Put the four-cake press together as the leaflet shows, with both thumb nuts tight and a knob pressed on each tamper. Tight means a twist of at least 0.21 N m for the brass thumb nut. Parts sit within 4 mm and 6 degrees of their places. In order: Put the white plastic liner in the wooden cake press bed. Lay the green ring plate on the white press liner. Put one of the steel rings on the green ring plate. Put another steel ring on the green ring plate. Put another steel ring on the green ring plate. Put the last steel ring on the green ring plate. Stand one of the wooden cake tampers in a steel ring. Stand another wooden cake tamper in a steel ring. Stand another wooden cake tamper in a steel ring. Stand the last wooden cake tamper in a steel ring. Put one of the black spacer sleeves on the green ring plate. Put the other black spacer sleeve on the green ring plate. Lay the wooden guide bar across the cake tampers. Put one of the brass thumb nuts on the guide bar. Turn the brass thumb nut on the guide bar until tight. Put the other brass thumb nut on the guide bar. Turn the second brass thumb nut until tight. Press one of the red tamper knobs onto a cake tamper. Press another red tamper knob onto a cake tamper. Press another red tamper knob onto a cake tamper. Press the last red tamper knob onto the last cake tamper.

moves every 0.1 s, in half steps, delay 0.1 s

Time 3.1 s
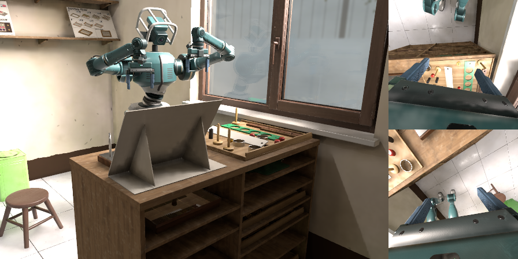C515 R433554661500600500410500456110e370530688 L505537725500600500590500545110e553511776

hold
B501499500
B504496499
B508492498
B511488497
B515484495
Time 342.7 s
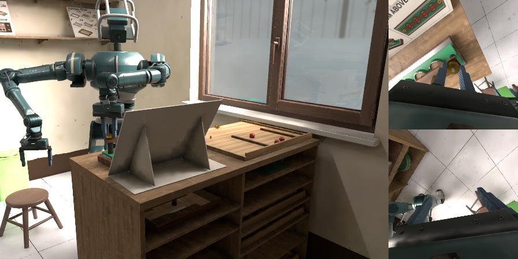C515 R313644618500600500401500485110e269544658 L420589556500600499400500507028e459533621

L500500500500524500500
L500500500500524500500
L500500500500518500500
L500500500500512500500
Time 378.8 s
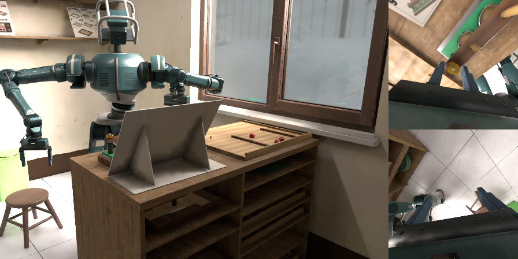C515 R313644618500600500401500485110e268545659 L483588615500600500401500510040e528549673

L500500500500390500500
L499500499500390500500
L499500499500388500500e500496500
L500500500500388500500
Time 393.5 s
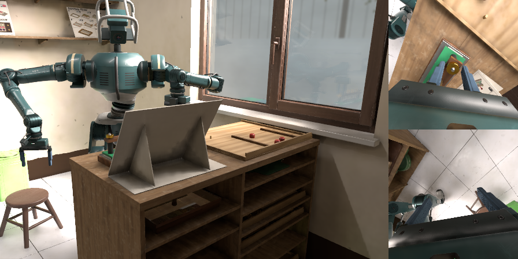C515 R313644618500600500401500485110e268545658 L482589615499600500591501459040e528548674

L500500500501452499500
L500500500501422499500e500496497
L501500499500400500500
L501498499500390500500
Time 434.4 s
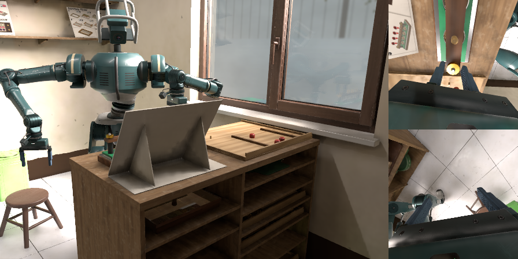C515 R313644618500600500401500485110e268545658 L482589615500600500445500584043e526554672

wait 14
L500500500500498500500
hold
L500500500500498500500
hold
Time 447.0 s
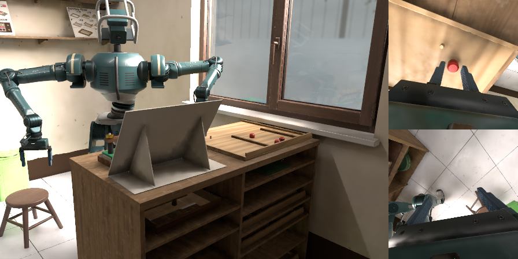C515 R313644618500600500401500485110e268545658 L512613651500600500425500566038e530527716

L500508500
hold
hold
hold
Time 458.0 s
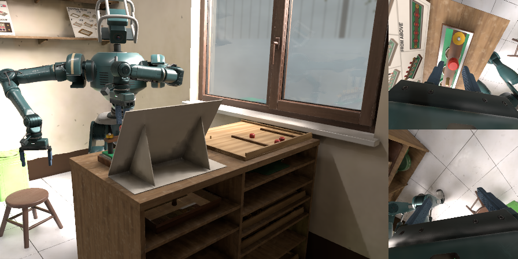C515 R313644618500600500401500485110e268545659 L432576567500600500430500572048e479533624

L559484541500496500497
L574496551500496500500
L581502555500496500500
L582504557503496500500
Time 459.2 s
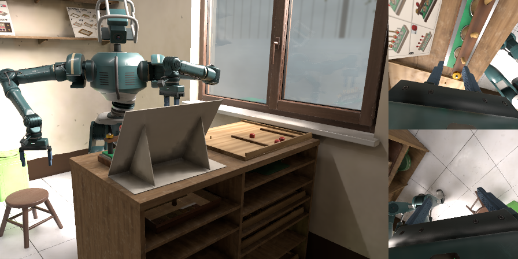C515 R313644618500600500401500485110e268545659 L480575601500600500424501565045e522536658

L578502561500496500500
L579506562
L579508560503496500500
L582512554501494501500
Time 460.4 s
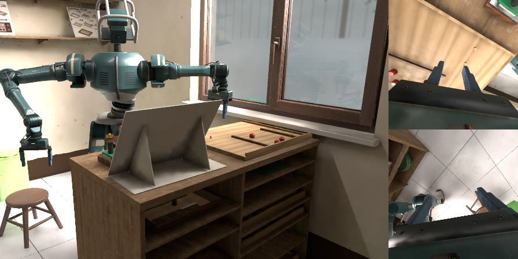C515 R313644618500600500401500485110e268545659 L537585636499600500416499555045e532533711

L590524547500492497500
L590526547500492500500e494500528
L588526548500492500500
L585524546500494500500
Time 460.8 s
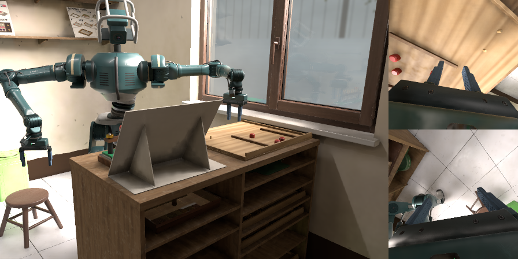C515 R313644618500600500401500484110e268545659 L556591647500600500413500550045e530532718

L583522540499494499500
L574522537500494497500
L566524537501494499500
L552528528500496500500
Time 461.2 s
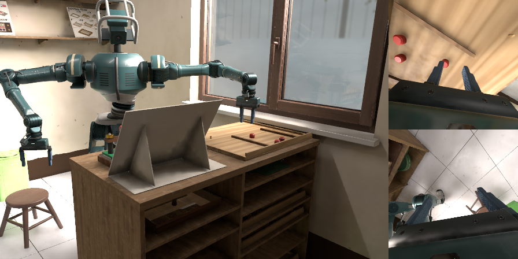C515 R313644618500600500401500485110e268545659 L571595655500600500412500547045e530532718

L538532516500496500500
L521536508
L510536502
L503532500
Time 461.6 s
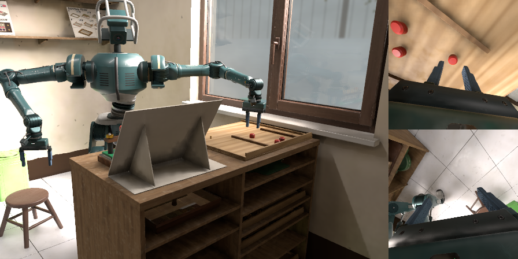C515 R313644618500600500401500485110e268545659 L578602658500600500411500545045e531533715

L499524499
L499514499
hold
hold
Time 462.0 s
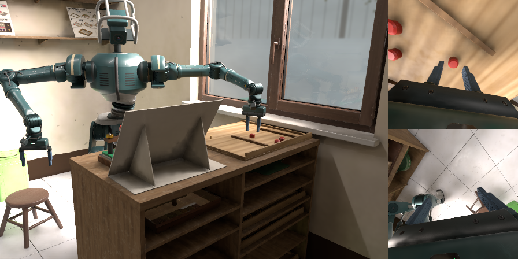C515 R313644618500600500401500485110e268545659 L578607658500600500411500545045e531534714

hold
L499508501500500500503
L499518501500500500495
L500526500
L501526499499500499493
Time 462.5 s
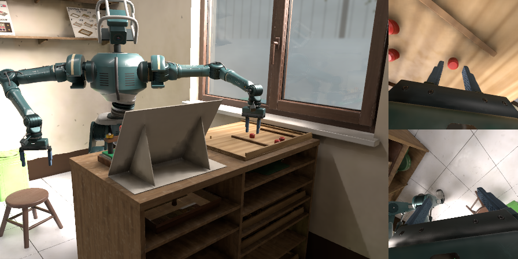C515 R313644618500600500401500485110e268545659 L578610658500600500411500545040e531534713

L500522500
L497516500
hold
L500502500
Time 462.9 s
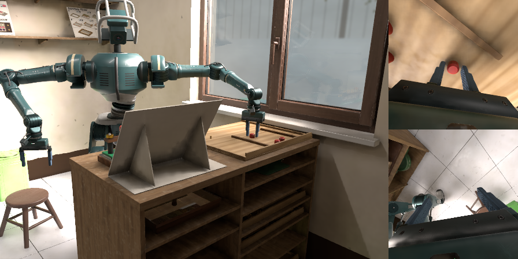C515 R313644618500600500401500485110e268545659 L578614658500600500410501545038e532534713

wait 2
L501500499500500500493
L501500499500500500462
L500500497
hold
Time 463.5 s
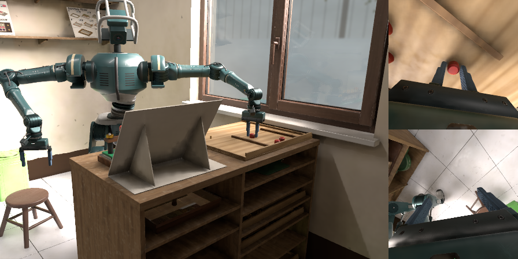C515 R313644618500600500401500485110e268545659 L578614658500600500411501545027e532534712

hold
hold
hold
L500486500
L500472500
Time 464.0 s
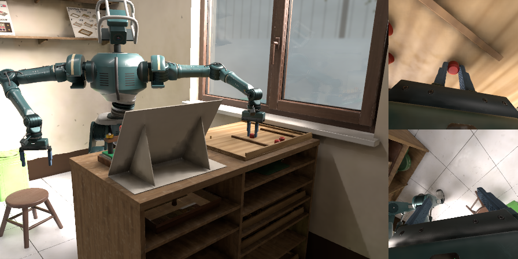C515 R313644618500600500401500485110e268545659 L578614658500600500411501545027e532534712

L496456498
L487446495501502501500
L464444482501504501500
L437450469500506500500
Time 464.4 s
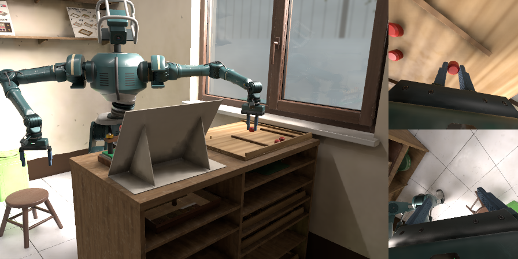C515 R313644618500600500401500485110e268545659 L576604657500600500411500545027e531533715

L422458464500508500500
L417466463500508500500
L415468460501508501500
L412466457501508501500
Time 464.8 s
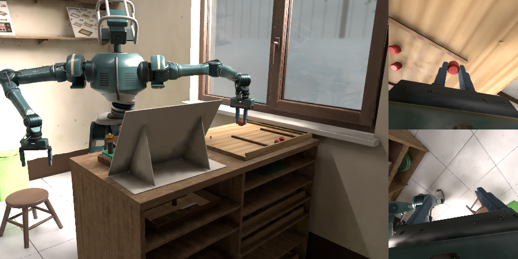C515 R313644618500600500401500485110e268545659 L557594648501600500414501551027e530531718

L412464460499510501500
L413464461499510501500
L413462461501508501500
L412460463501508501500
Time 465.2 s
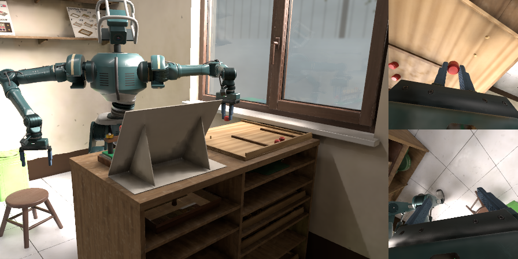C515 R313644618500600500401500485110e268545659 L540587640501600500417501556027e531532716

L413462464500508500500
L414466463500508500500
L413468459500508503500
L412470454500508503500
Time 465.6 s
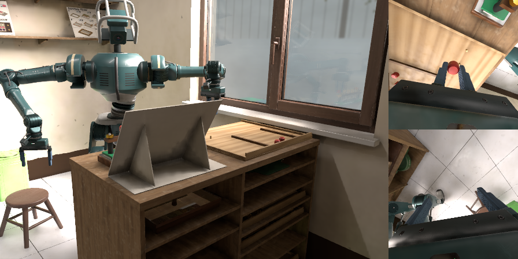C515 R313644618500600500401500485110e268545659 L522579632501600500421501561027e532535707

L413480450500506500500e499512418
L413492447500506500500
L416500447
L418502449500504500500e482512415
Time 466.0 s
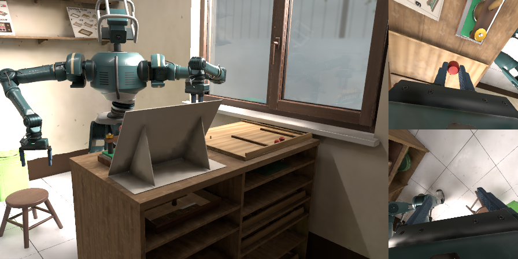C515 R313644618500600500401500485110e268545658 L501575619500600500424500565027e532539685

Re498504504 L416498447500504500500
L415496443499504501500e469504407
L415496440499504501500
L418492437499504501500e458482416
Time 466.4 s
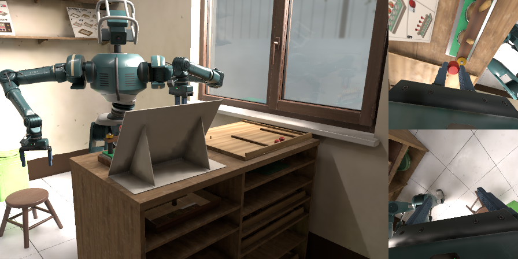C515 R313644618500600500401500484110e268546659 L485575608500600500425500567027e527541670

L419500442500504500500
L418504446499504499500e452480427
L416504447500504500500e448476431
L418496446499504501500
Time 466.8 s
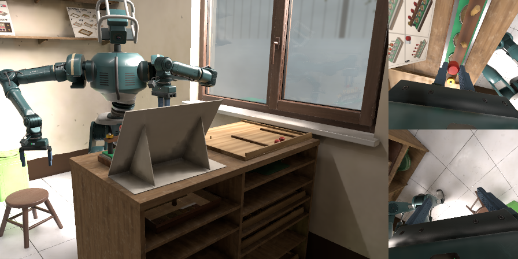C515 R313644618500600500401500485110e268545659 L467575596501600500428500569027e517538652

L423498449
L432504455499502501500
L440502458500504500500
L451504461
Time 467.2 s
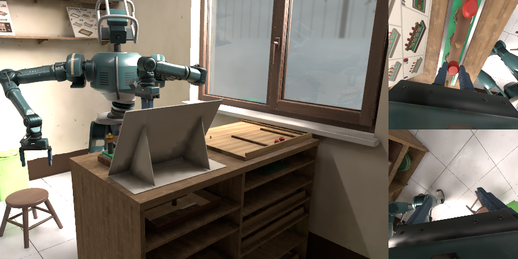C515 R313644618500600500401500485110e268545659 L451575585500600500429500570027e505535638

L464510471
L478514483497500500500
L489516491
L499516496
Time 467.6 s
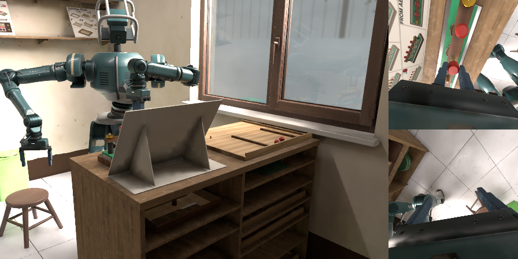C515 R313644618500600500401500485110e268545659 L444577579501600500430501571027e496535632

L501512499
hold
hold
hold
L501502499
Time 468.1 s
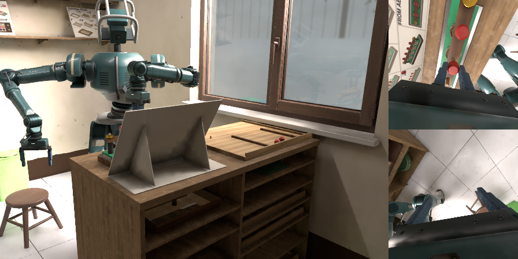C515 R313644618500600500401500485110e268545659 L444579579501600499430501571027e496536632

L501506499
L501508499
L503510500
L501510501
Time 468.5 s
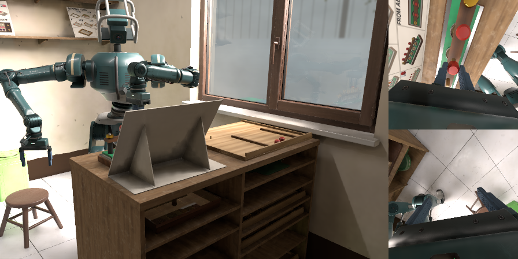C515 R313644618500600500401500485110e268545659 L445580579500600499430501571027e496537632

L500512500
L499510499
L499510499
L500510500
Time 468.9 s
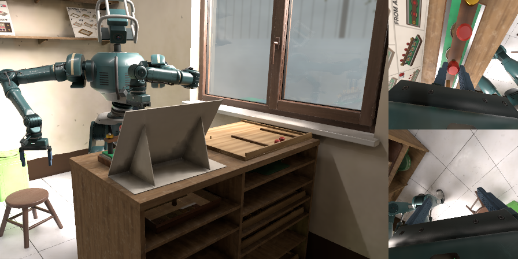C515 R313644618500600500401500485110e268545659 L445583579500600499430501571027e496538632

L501510499
L501508499
L500510500
L500514500
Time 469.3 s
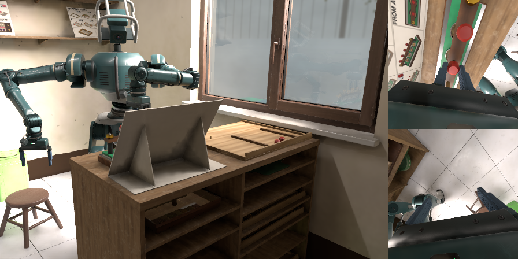C515 R313644618500600500401500485110e268545659 L445584579500600499430501571027e496539632

L501516499
L501500499
hold
hold
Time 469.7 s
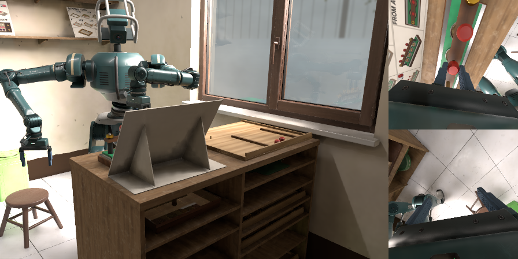C515 R313644618500600500401500485110e268545659 L445584579500600500430500571027e496539632

hold
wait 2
L500502500500500500517
hold
hold
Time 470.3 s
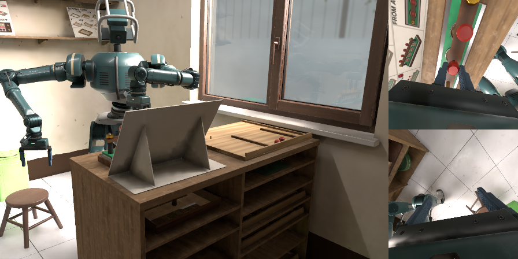C515 R313644618500600500401500485110e268545659 L445584579500600500430500571031e496539632

hold
hold
hold
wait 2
L499484499
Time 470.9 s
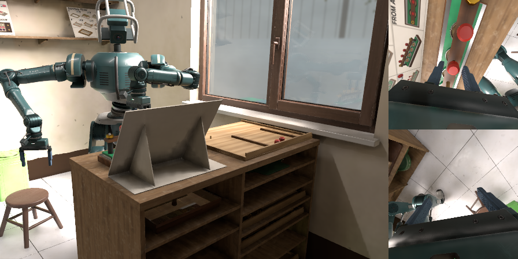C515 R313644618500600500401500485110e268545659 L445584579500600500430501571044e496539632

L499468499500500500504
L503458503
L514458512500498500497
L539468526500490500500
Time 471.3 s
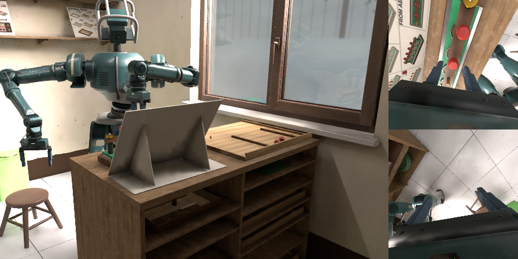C515 R313644618500600500401500485110e268545659 L446576579500600499429501571048e497535633

L564482544500482500500
L578494553500480500500
L581500555500480500500
L582500557501478501500
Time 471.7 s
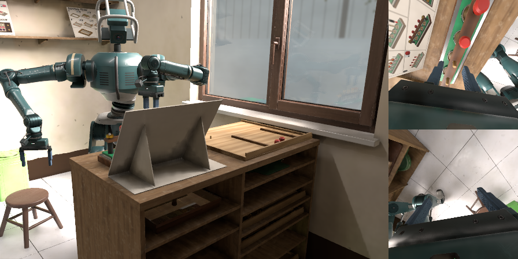C515 R313644618500600500401500485110e268545659 L461574590500600499420501560045e511535644

L587502558503478500500
L587504558501478499500
L582504560500478500500
L578504558501478501500
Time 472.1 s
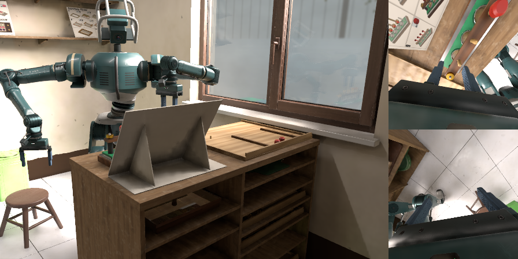C515 R313644618500600500401500485110e268545659 L477574601500600499412501548045e521536657

L577502560503478500500
L578500558501478499500
L582500554501478499500
L585506554500478500500
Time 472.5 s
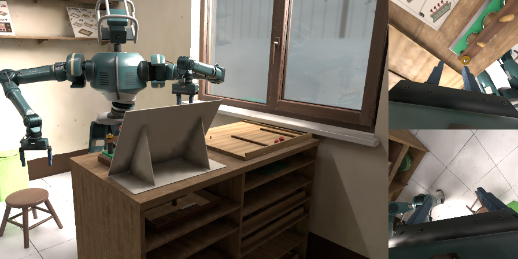C515 R313644618500600500401500485110e268545659 L496574616500600499405500531045e531536680

L587510553500478500500
L588514548500476500500
L587516541501474499500
L587518539501472499500
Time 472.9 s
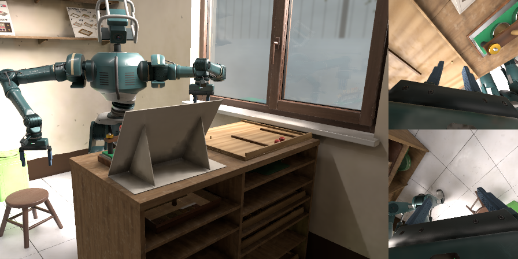C515 R313644618500600500401500485110e268545659 L515577627500600500401500513045e533535698

L588520537500472500500
L593520536500472500500
L596518533500470500500
L591518532500470500500
